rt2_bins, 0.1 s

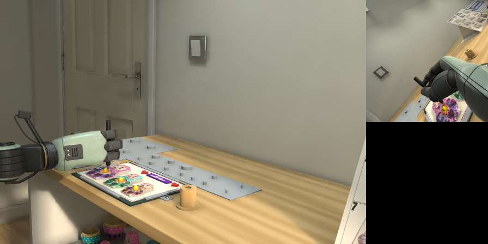R 379 -423 909, 97 22 -8, 23 -96 13, 5, tips 20 43 148, 27 68 149, 5 66 150, -17 64 145. Camera -414 -1090 1140, 86 48 -18, 49 -87 3

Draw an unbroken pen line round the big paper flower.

0 128 128 128 128 128 128 255 128 128 128 128 128 128 128 128 128 128 128 128
